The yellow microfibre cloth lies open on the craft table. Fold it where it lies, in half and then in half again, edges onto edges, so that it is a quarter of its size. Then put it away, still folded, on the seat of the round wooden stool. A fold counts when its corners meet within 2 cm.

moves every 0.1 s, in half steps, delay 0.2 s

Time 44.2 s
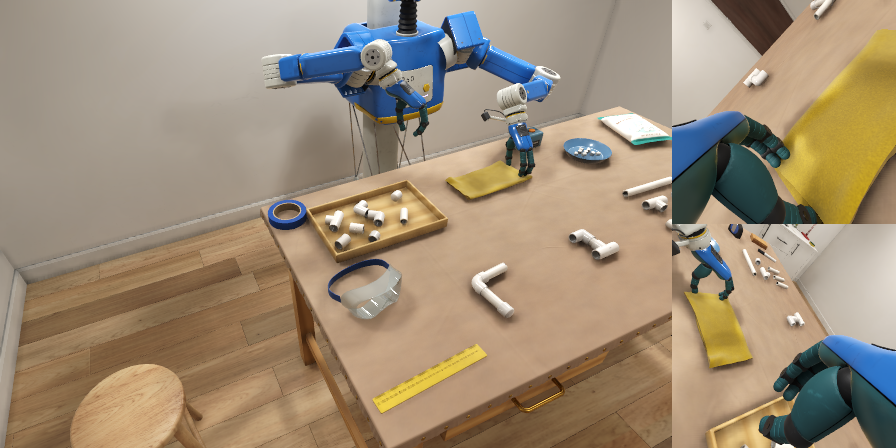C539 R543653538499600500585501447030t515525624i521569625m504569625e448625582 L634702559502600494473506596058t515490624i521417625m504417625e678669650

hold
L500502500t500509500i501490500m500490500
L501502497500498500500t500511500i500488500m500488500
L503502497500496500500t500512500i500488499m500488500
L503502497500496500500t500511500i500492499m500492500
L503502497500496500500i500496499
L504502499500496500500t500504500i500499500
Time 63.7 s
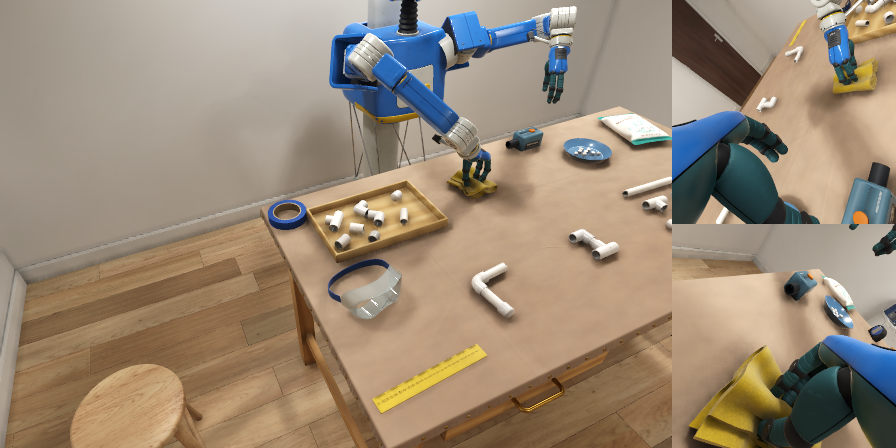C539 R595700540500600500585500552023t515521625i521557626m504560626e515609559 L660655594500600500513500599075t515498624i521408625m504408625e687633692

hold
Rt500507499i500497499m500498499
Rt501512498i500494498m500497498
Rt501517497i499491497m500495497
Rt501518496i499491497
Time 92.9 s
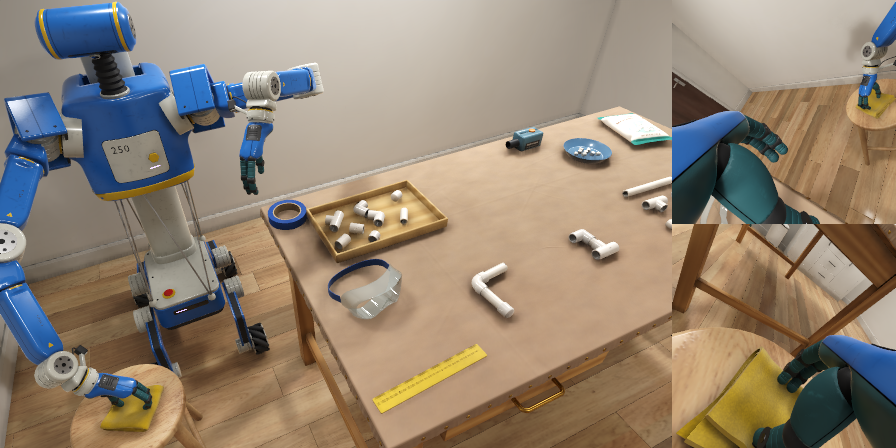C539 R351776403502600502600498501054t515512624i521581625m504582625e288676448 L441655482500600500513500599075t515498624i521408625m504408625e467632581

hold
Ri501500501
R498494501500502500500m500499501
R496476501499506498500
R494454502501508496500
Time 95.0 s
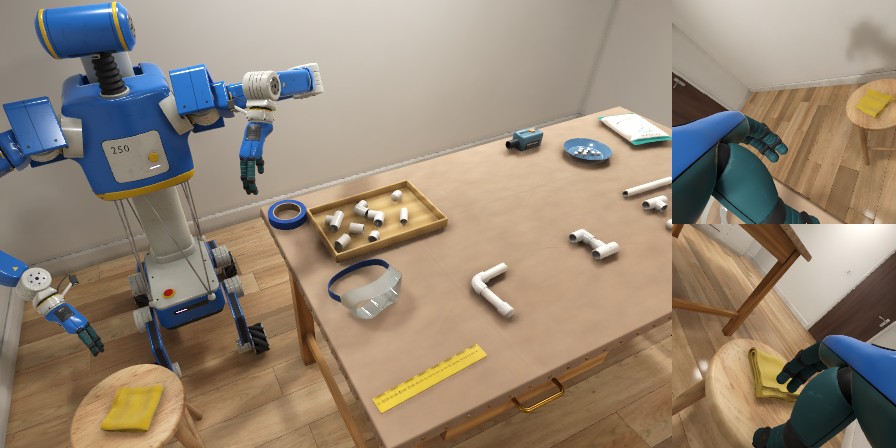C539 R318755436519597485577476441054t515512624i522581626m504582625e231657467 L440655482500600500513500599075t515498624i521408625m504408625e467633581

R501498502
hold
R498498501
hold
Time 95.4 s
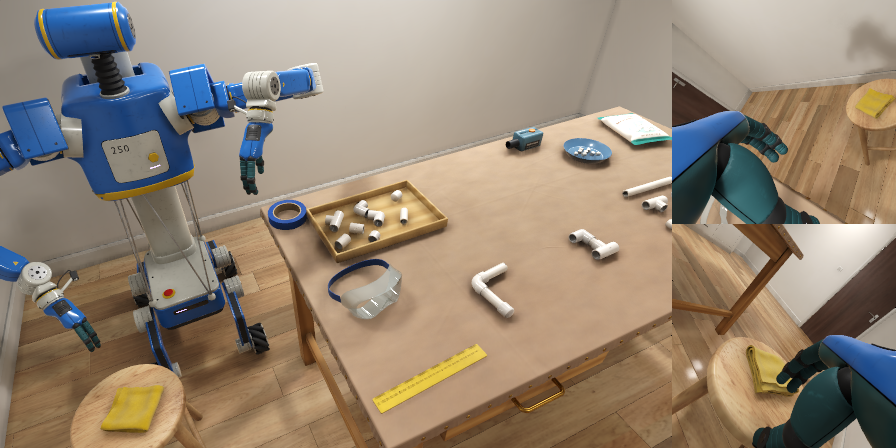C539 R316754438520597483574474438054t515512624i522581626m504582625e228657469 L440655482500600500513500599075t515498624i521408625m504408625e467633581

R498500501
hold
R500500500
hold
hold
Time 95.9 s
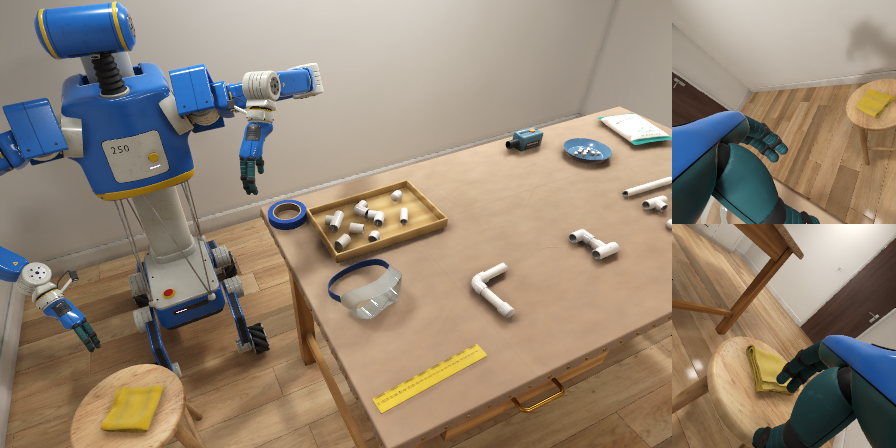C539 R316755438520597483574474438054t515512624i522581626m504582625e228657469 L440655482500600500513500599075t515498624i521408625m504408625e467633581

hold
hold
hold
hold
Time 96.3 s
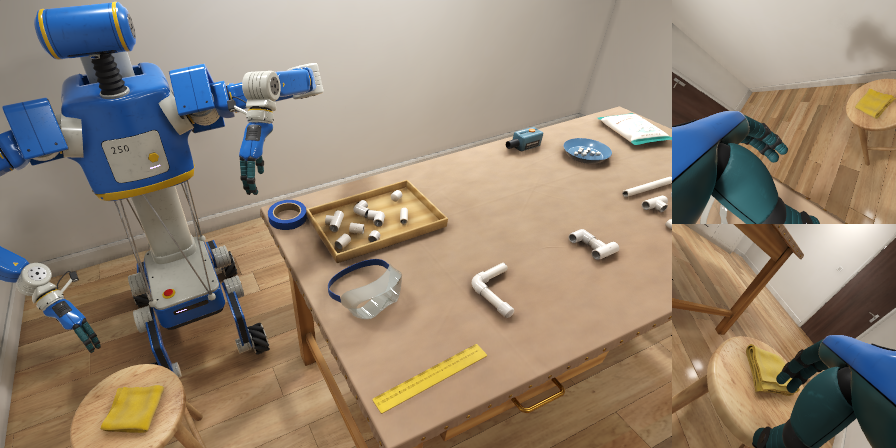C539 R316755437520597483574474438054t515512624i522581626m504582625e228658469 L440655482500600500513500599075t515498624i521408625m504408625e467633581

hold
hold
hold
hold
hold
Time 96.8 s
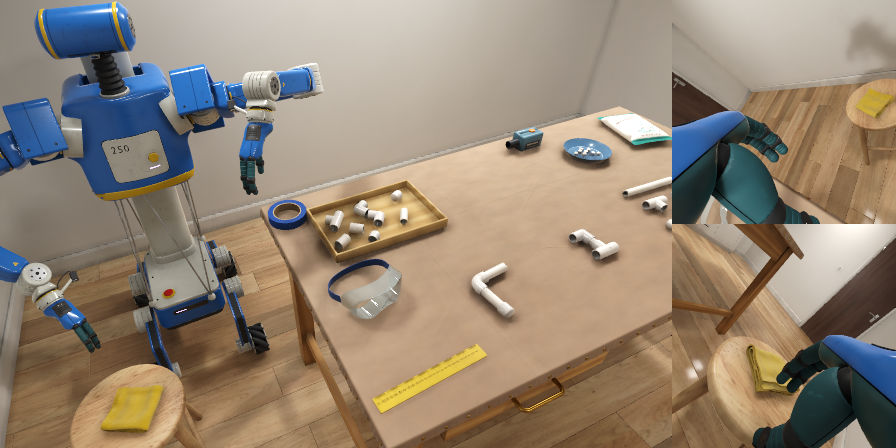C539 R316755437520597483574474438054t515512624i522581626m504582625e228658469 L440655482500600500513500599075t515498624i521408625m504408625e467633581

done
